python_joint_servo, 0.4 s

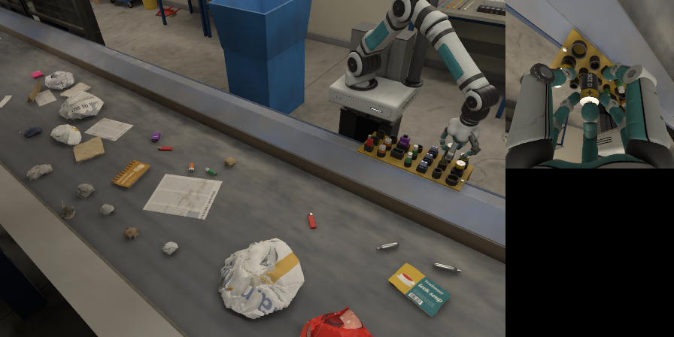R joints -64 29 93 7 71 165, 262 480 300, -20 -15 -97, -22 -96 19, 44, tips 0 -47 147, 45 -15 147, 14 18 150, 13 -17 93, -21 -9 150. Torso joints 796. Base. Camera 1483 657 1189, -53 -53 -66, -65 76 -8
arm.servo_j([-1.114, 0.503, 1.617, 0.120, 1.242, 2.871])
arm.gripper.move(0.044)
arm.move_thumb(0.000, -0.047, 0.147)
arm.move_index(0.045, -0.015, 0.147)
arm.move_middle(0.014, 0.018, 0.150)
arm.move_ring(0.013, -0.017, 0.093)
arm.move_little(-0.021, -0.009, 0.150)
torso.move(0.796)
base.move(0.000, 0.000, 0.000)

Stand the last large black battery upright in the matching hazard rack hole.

arm.servo_j([-1.113, 0.499, 1.621, 0.121, 1.241, 2.870])
arm.gripper.move(0.029)
arm.move_middle(0.007, 0.012, 0.147)
arm.move_ring(0.013, -0.017, 0.094)
arm.move_little(-0.014, -0.005, 0.147)
base.move(-0.001, 0.034, 0.002)
